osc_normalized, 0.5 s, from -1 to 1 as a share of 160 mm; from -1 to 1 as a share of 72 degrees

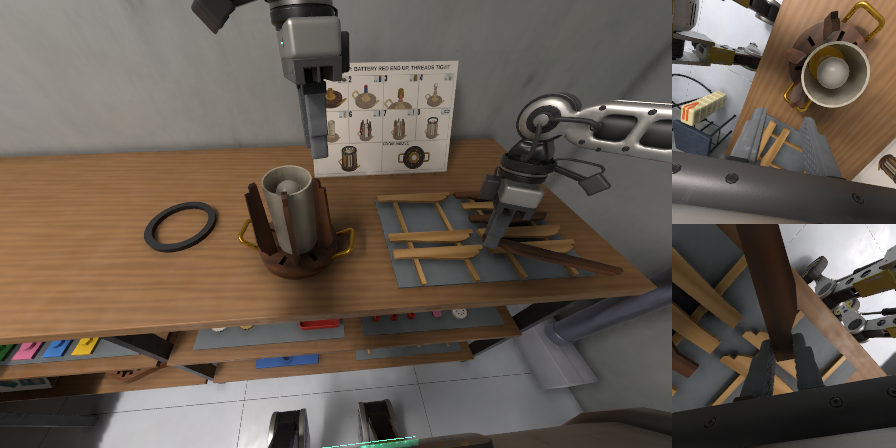R 363 -326 91, -26 4 -96, -81 53 24, 20. L 406 -5 276, -19 -3 -98, 96 20 -20, 36. Base. Head -5 48. Camera 119 -7 429, 67 -6 -74, -9 -100 0

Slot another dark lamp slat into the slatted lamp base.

[0.088, 0.222, 0.109, -0.015, 0.124, -0.260, 1.00, -0.060, -0.058, 0.066, -0.031, 0.073, 0.269, 0.34, 0.000, 0.000, 0.000, 0.000, 0.000]
